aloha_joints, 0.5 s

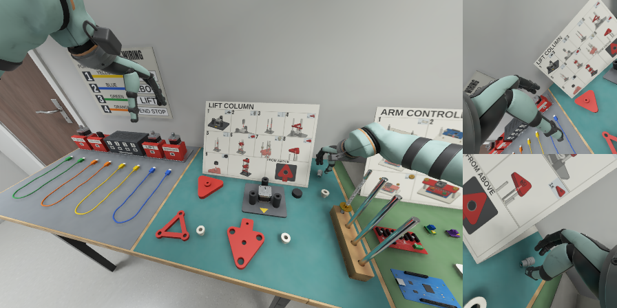R joints 96 57 -85 75 -113 54 -164, 687 -203 61, 0 0 -100, 96 26 0, 35, tips 13 16 105, 20 63 105, 5 63 105. L joints 110 89 -53 108 131 -115 84, 483 285 343, 0 0 -100, -100 0 0, 81, tips 13 10 103, 18 -89 104, 3 -90 105. Torso joints 184. Base. Camera 191 21 464, 77 20 -60, 22 -97 -5
[1.913, 1.556, -0.930, 1.877, 2.292, -2.007, 1.474, 1.00, 0.013, 0.010, 0.103, 0.018, -0.089, 0.104, 0.003, -0.090, 0.105, 1.671, 0.998, -1.482, 1.309, -1.977, 0.944, -2.860, 0.43, 0.013, 0.016, 0.105, 0.020, 0.063, 0.105, 0.005, 0.063, 0.105, 0.184, 0.000, 0.000, 0.000]

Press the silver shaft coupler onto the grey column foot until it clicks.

[1.913, 1.556, -0.931, 1.877, 2.293, -2.007, 1.475, 1.00, 0.013, 0.010, 0.103, 0.018, -0.089, 0.104, 0.003, -0.090, 0.105, 1.618, 0.974, -1.487, 1.290, -2.002, 0.884, -2.829, 0.44, 0.013, 0.016, 0.105, 0.020, 0.063, 0.106, 0.006, 0.063, 0.105, 0.184, 0.000, 0.000, 0.000]
